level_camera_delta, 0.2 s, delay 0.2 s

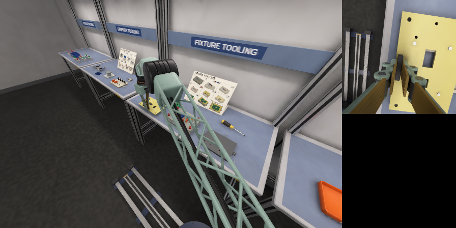R -231 683 846, -1 100 1, 65 1 76, 11. Camera 1590, 0 68 73, 100 0 0

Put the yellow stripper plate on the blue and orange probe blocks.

R515450489500500500489
